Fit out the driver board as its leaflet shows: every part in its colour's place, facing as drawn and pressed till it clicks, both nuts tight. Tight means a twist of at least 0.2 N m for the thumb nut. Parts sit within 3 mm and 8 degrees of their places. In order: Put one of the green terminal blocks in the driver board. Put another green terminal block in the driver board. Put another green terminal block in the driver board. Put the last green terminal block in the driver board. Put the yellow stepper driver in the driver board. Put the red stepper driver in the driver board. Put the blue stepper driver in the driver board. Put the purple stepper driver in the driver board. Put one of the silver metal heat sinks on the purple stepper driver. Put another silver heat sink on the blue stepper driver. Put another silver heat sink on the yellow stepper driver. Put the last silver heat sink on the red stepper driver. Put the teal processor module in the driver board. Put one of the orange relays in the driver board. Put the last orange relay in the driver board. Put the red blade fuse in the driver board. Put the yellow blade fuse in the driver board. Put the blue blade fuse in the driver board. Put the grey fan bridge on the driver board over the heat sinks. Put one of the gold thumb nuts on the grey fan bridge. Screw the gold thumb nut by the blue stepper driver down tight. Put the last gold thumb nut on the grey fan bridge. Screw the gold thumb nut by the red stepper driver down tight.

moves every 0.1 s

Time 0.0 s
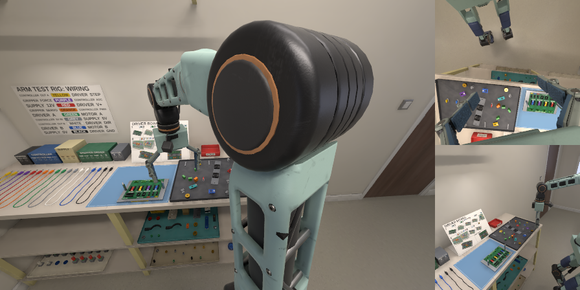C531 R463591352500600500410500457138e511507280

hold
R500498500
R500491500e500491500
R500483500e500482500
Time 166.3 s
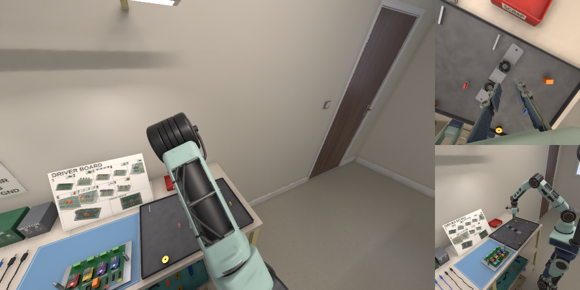C531 R471663392500600500543500590035e476538321

R535502539500511500500
R536502540500511500500
R536503540501511500500
R533506537501511500500
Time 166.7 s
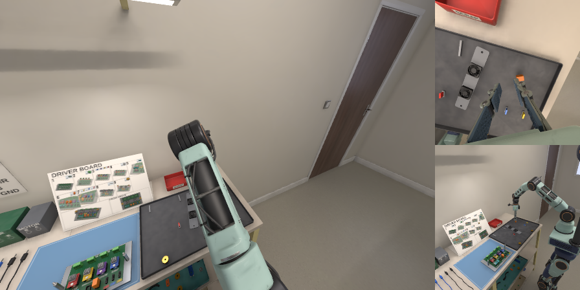C531 R486664409500600499557500582037e482546333

R523513526501508500500
R511518513
R503513504
R500505501
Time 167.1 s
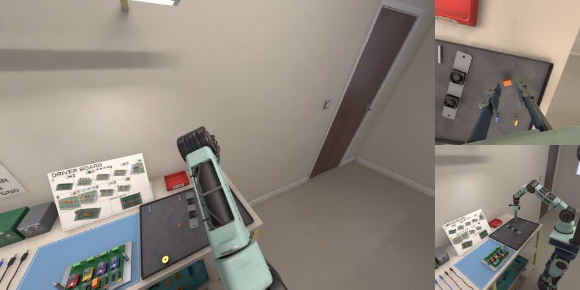C531 R491670414500600500561500579038e485554339

hold
R499501499
hold
R500500500
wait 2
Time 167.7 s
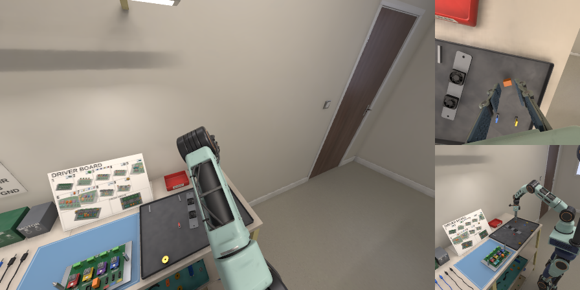C531 R491670414500600500561500579038e485553339

R500507500500501500500
R501513500
R501514500
R500512501
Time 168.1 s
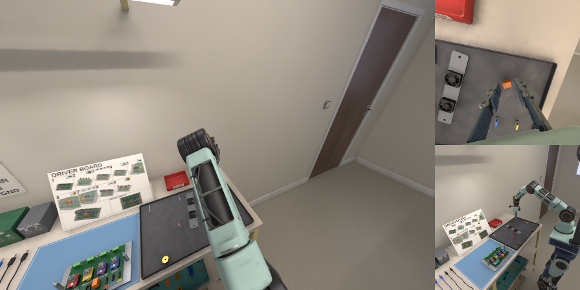C531 R492673414500600500562500579038e484556340

R500508500
hold
hold
R500499500500500500462
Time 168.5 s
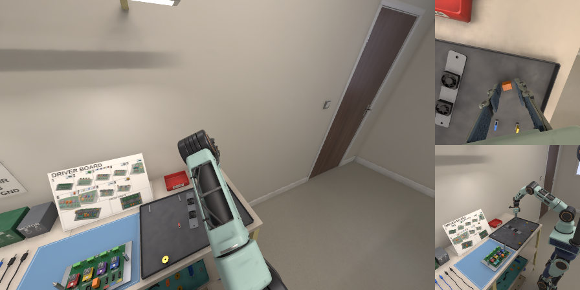C531 R491676414500600500562500579038e484557341

hold
hold
hold
hold
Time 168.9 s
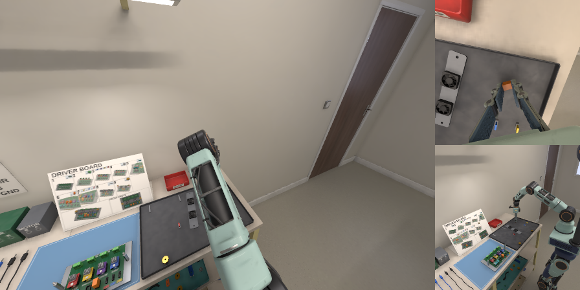C531 R491676414500600500562500579021e484557341

hold
hold
hold
R500487500
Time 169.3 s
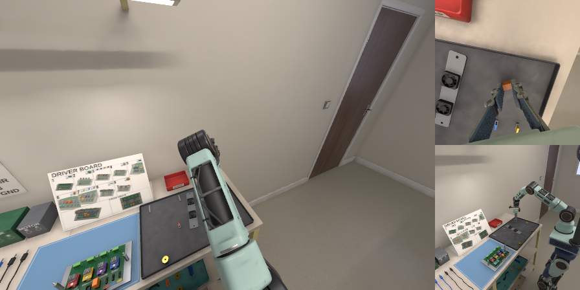C531 R491676414500600500562500579021e484557341

R499473499
R493465492500499500500
R485466484500496500500
R474475473500493499500
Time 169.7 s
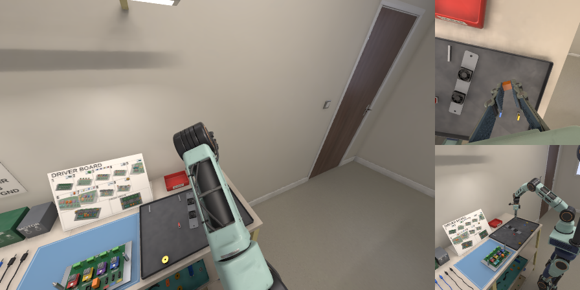C531 R488663411500600501560499580021e483547334

R467488464499490499500
R463496461499489500500
R462498460499489500500
R463498460499489500500
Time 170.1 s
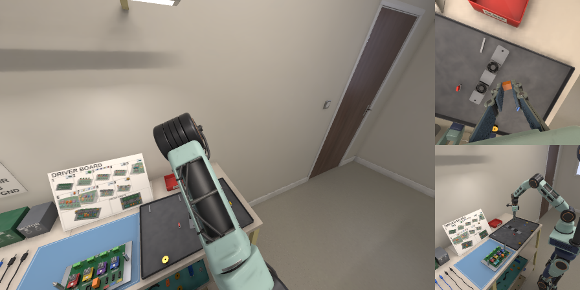C531 R473659394500600501547499588021e477538322

R462498460499488500500
R463499461499489500500
R462499460500489500500
R462498460500489500500
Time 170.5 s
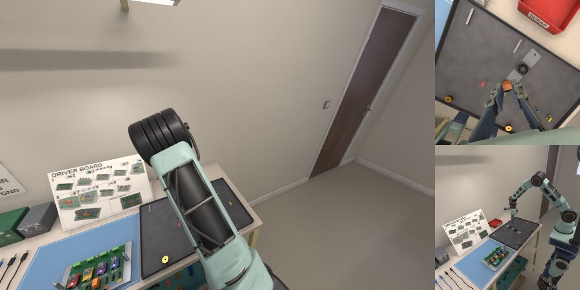C531 R456659377500600501531499595021e472532311

R462498459499489500500
R463499460499489500500
R462498461499489500500
R463498460499489500500
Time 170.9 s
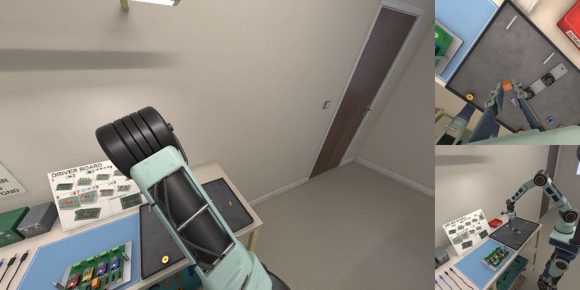C531 R440658359501600500514500599021e468529300

R463498460500489500500
R463498460500489500500
R462498460499489500500
R462499461499489500500
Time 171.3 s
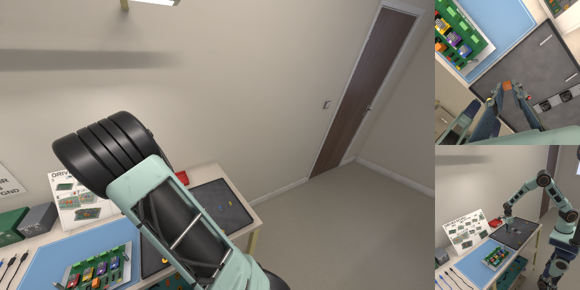C531 R423657342501600500497500600021e464528291

R463499461500490501500
R462498459500489501500
R462498459500489501500
R463499461500489500500
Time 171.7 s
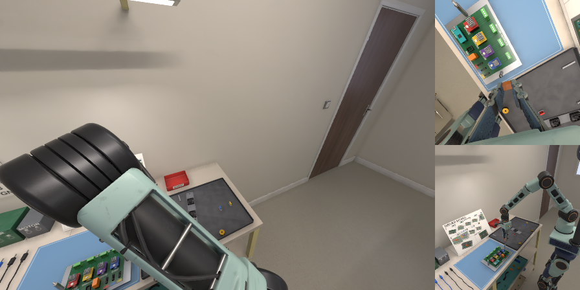C531 R407656324500600501481500598021e459529282

R463499460499489500500
R463498460499489501500
R463499461500489501500
R469506467500490500500
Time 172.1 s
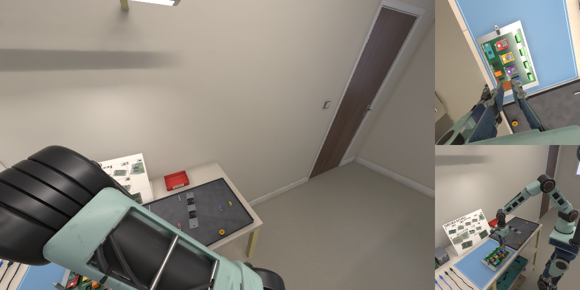C531 R390656307500600500465500593021e454533275

R475514473500492500500
R484519484500495501500
R491521491e490512502
R496518496
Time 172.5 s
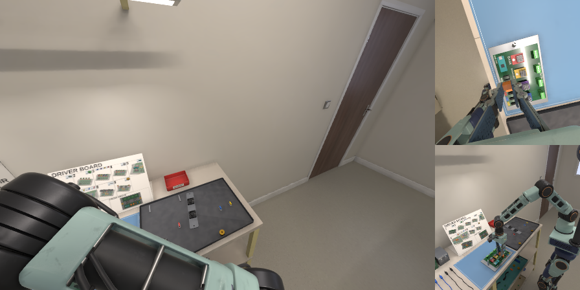C531 R383663299501600500457500590021e448540273

R499514499
R500510500
R500506501
R500504501
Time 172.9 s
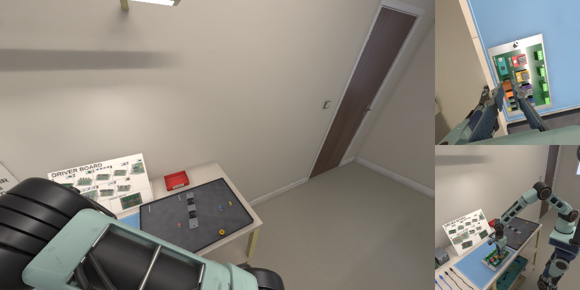C531 R382668298500600500457500590021e446542274

hold
R501501500
hold
R500500500
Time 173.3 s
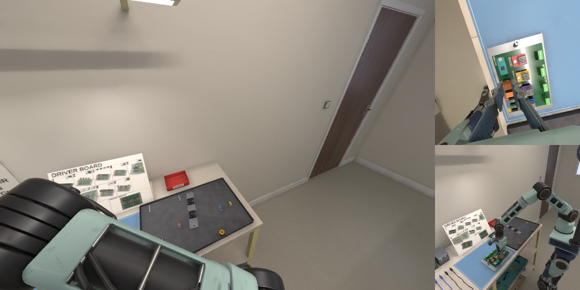C531 R382669298500600500457500590021e446542274

hold
hold
R500502499
R500504499
R500507499
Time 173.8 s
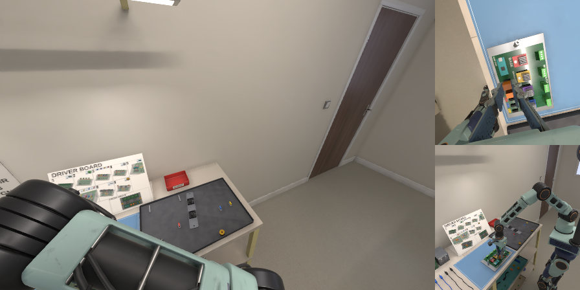C531 R382670298500600500457500590021e445543274

R501508500
R501506499
R501507498
R500507500
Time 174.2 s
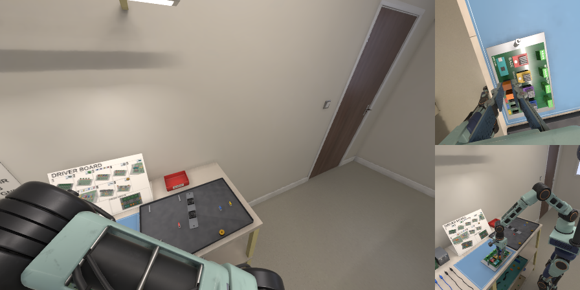C531 R382671298500600501457499590021e444544273

R499507502
R499508502
R499509501
R500511500
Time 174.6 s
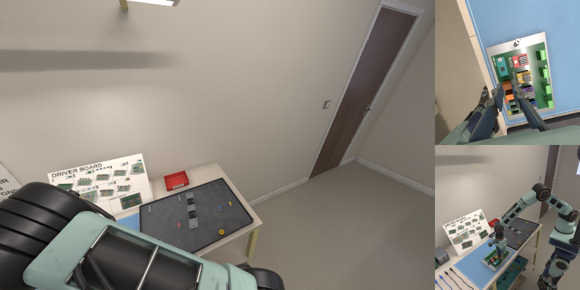C531 R382672298500600500457500590021e444545274

R500512500
hold
R500510500
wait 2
R500504500
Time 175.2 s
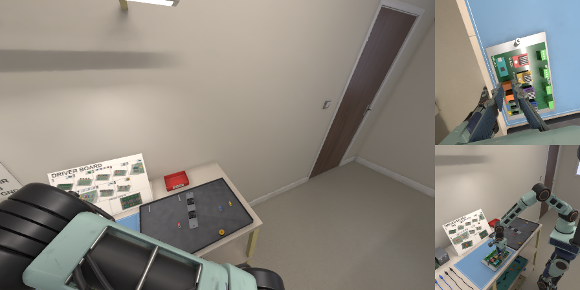C531 R382672298500600500457500590021e443545274

R501500500
R501498500
hold
hold
R501498500500500500510
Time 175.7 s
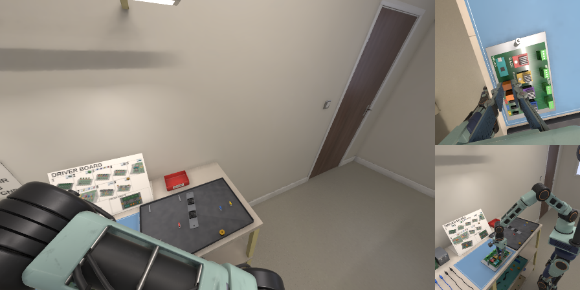C531 R383672298500600500457500590021e445544274

R501498500500500500508
hold
hold
hold
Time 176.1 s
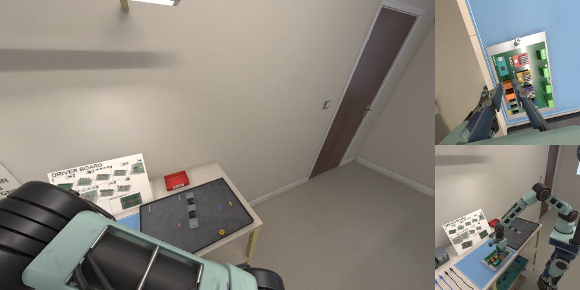C531 R383672298500600500457500590029e445544274

hold
R500488500
R502475502
R511470510
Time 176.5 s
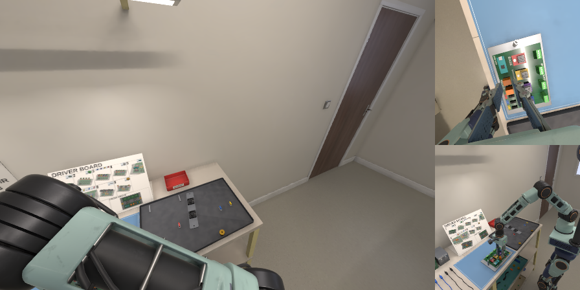C531 R384665299500600500457499590029e447541273

R522475519
R531487527
R537497533500500499503
R540503535
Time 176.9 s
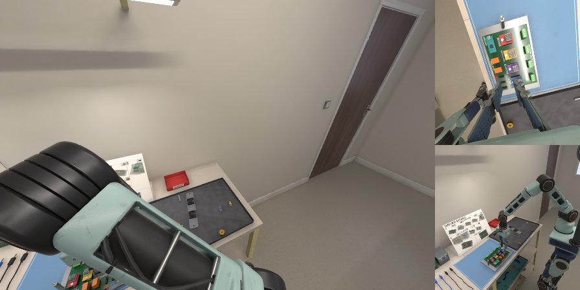C531 R398660311500600501457499590032e455533278

R540503536
R540503535
R539503535
R540503535
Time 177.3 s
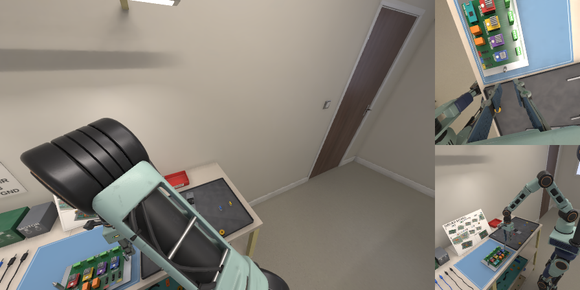C531 R415661327500600500457500590032e462528286

R540502535
R541503536
R540503536500500500503
R540503535
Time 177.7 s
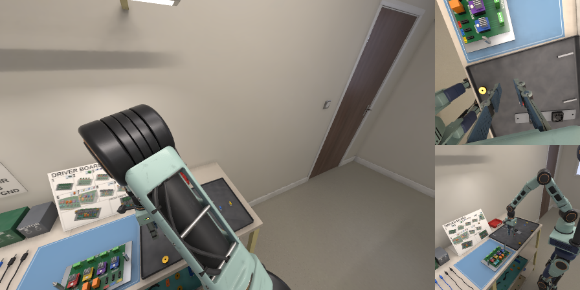C531 R433662342500600500457500590035e469526295

R540503535
R540505535
R537507533
R524510521
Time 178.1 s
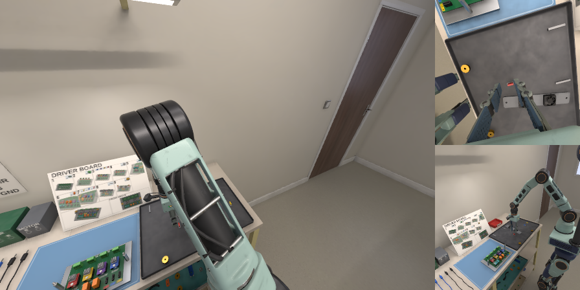C531 R449665356500600500457500590035e475527305

R512512511
R503511503
R501508501
R500505500
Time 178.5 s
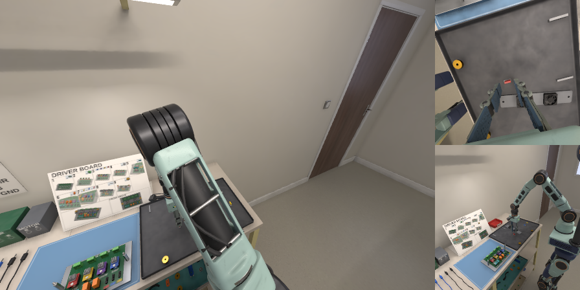C531 R451669358500600500457500590035e474529309

R500503500
hold
hold
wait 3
R500509500500500499500
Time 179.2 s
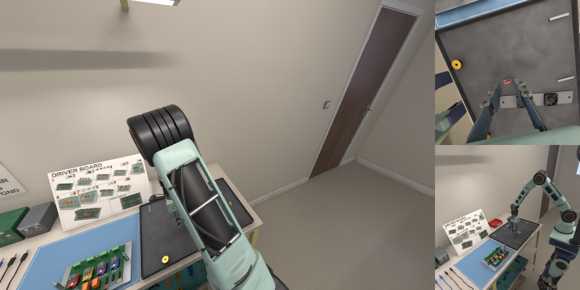C531 R451670358500600500457500590035e474530309

R500517500500499499500
R500519500
R501514501
R501508500
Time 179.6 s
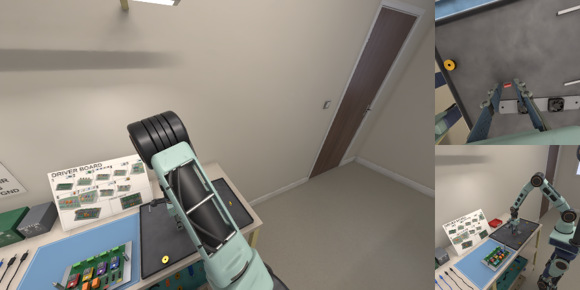C531 R451677358501600500456500590035e471534313

R500503500
R500501500
R500500500500500500465
hold
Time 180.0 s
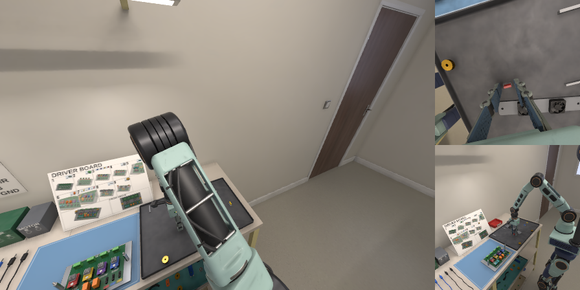C531 R451678358501600500456500590033e471534313

hold
hold
hold
hold
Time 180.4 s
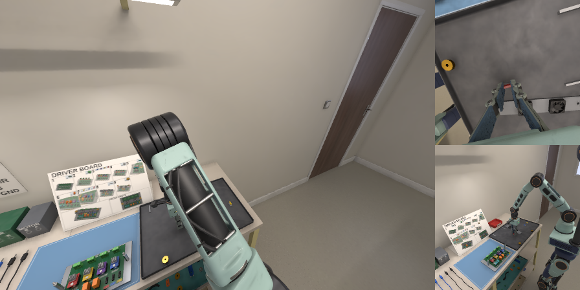C531 R451677358501600500456500590018e471534313

hold
hold
R500488500
R499476499
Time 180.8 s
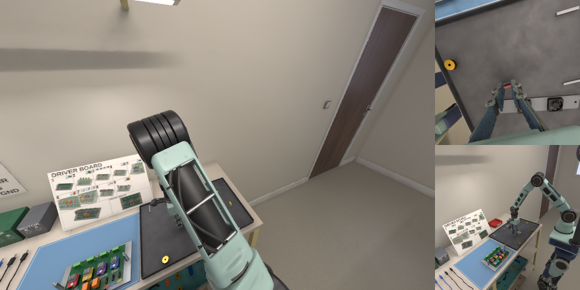C531 R451674358501600500456500590017e472533312

R495468494
R488467488
R477474478
R469485470
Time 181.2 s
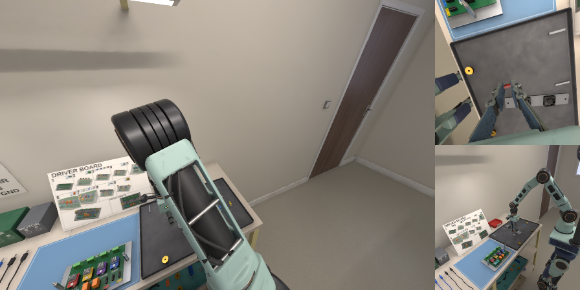C531 R444662351501600500456500590017e474526302

R464493465
R463496465
R463496465e490500482
R464497465e491500483
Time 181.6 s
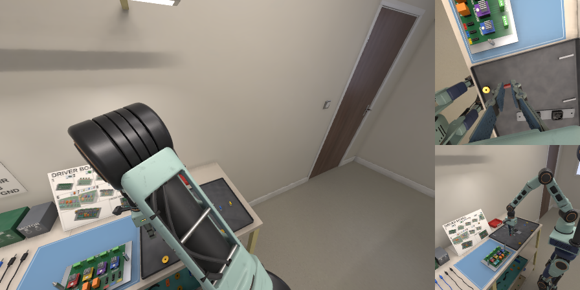C531 R428659336501600501456500590017e469525293

R463497464
R463497464
R463497464500501501500
R464497464
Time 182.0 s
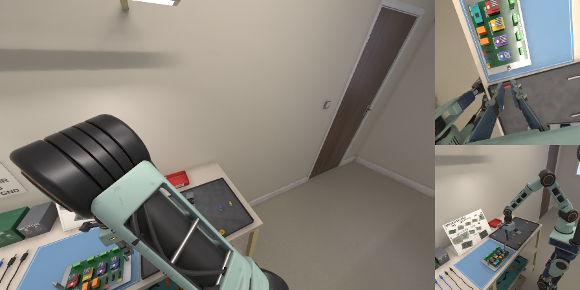C531 R412658320501600501457500590017e463526284

R464498465
R464500466
R471507473
R480513480
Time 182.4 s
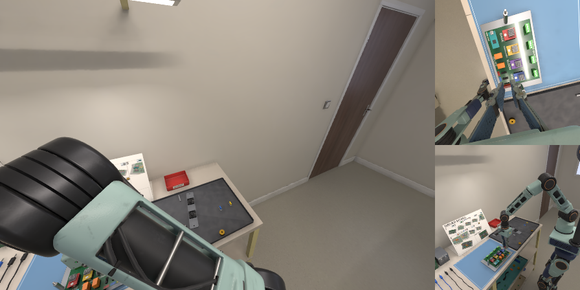C531 R398660307501600501457500590017e457531277

R488518488499500501500
R493519493
R497518497
R499514499
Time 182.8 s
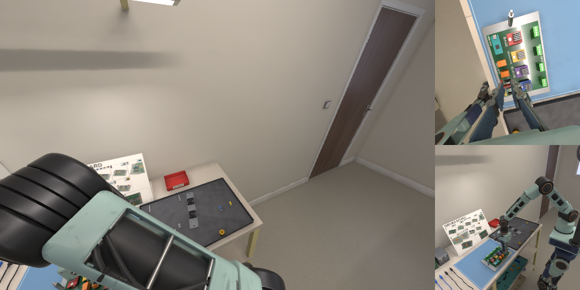C531 R395668304500600500457500590017e452536276

R500509500
R500505500
R500503500
R500502500
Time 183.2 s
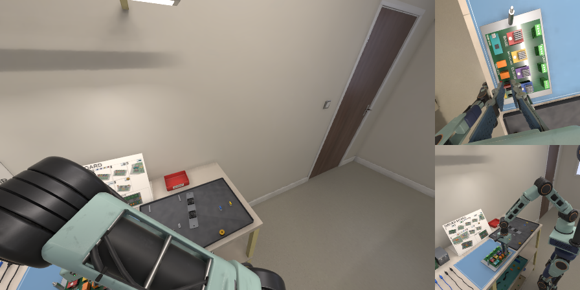C531 R395670304500600500457500590017e451537277

hold
hold
R500500500
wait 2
R500502501
R501504501
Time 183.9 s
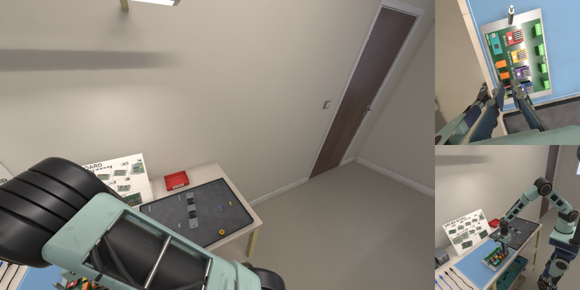C531 R395671304500600500457500590017e450537277

R500507501499500499500
R500508500
R501507499500500500500
R502507498
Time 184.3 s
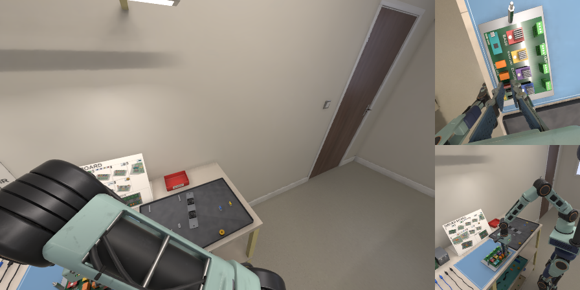C531 R395672304500600500457500590017e449539278

R500507500
R499507503
R499507503
R500508502
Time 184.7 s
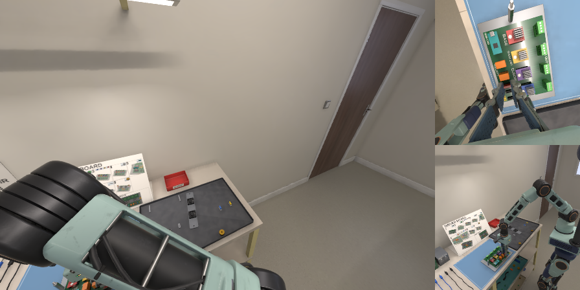C531 R395673305501600500457501590017e448539278

R500508501
R500509500
R500510500
hold
hold
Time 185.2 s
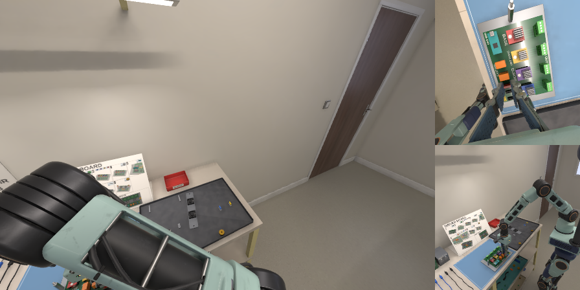C531 R394674305500600500457500590017e448540278

R501504500
R501500500
R501498500
hold
hold
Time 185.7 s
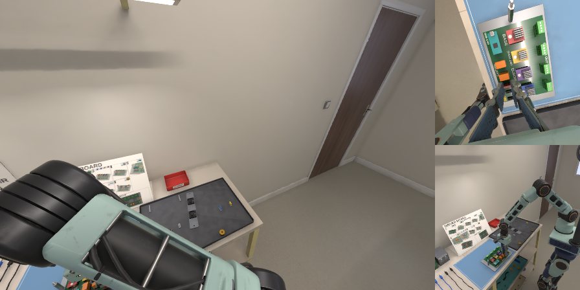C531 R395673304500600500457500590017e449539278

R500499500500500500510
R500499500500500500507
hold
R500499500
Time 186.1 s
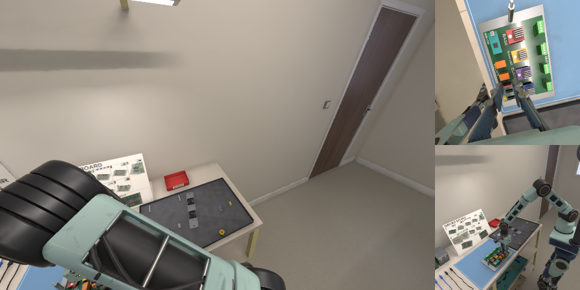C531 R395673304500600500457500590025e449539278

hold
hold
hold
R500487501
R503474502
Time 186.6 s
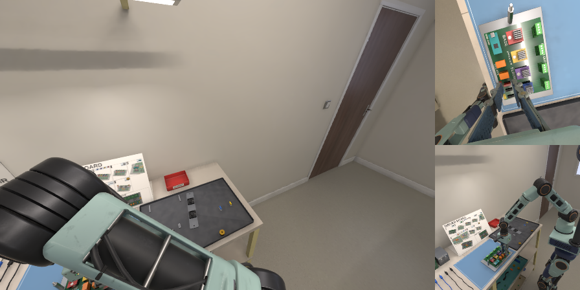C531 R395669305500600500457500590025e450538277

R512468508
R523472515
R533483523
R540494528500500499503
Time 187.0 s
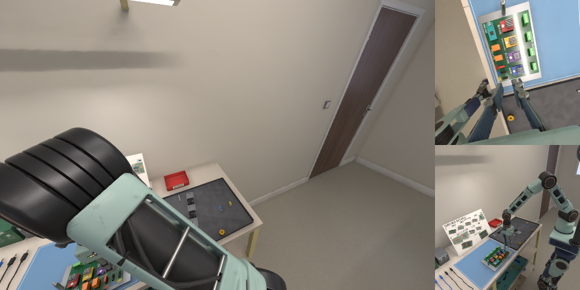C531 R407659312500600500457500590025e459529279

R543500531
R544502531
R545502531
R544502530
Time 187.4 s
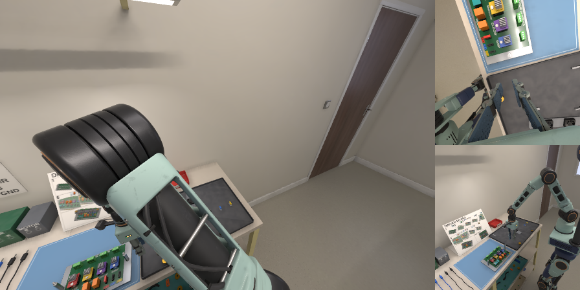C531 R426660326500600500457500590028e468524286

R544502530
R544502531
R544502531
R544502530500500500503
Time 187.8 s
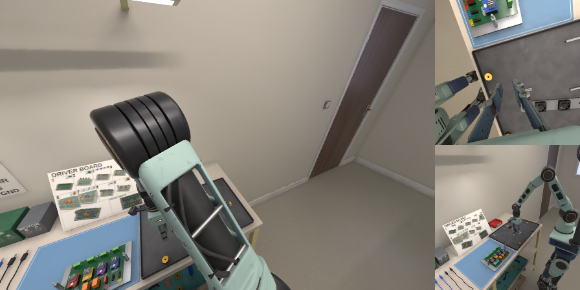C531 R445661339500600499457501590028e475522294

R543502530
R543502530
R544502531
R544502531
